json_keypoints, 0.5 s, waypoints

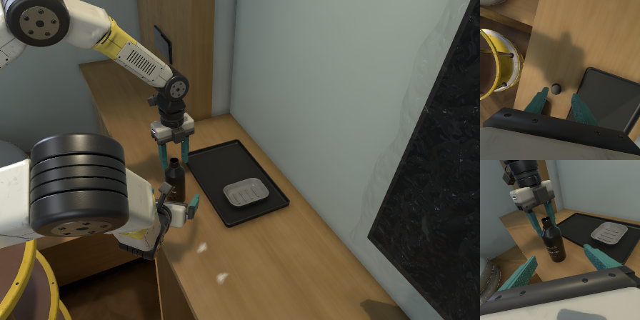R 618 4 90, 51 73 -46, 82 -57 0, 110. L 679 155 72, 1 0 -100, 100 10 1, 55. Camera 379 -696 849, 40 65 -65, 88 -47 7
{"right": {"points": [556.7, -83.1, 145.5, 564.4, 41.5, 90.5, 670.9, -33.0, 90.1]}, "left": {"points": [678.0, 155.4, 192.4, 716.2, 159.0, 72.8, 641.9, 151.7, 72.1]}}

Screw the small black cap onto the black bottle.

{"right": {"points": [558.5, -72.9, 137.5, 561.0, 53.9, 87.0, 671.2, -15.2, 86.3]}, "left": {"points": [672.6, 148.1, 187.4, 709.8, 156.2, 67.7, 636.8, 140.6, 67.2]}}
